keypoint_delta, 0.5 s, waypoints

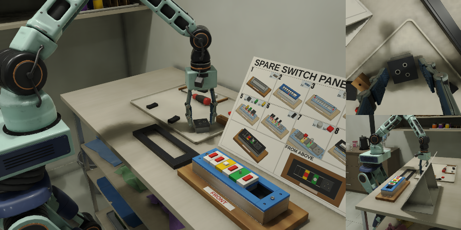R 70 498 983, -1 100 1, -99 -1 -13, 64. Base. Camera 545, -2 44 90, 100 6 0

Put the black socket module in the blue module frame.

R500500500477499497523500503 B500499500
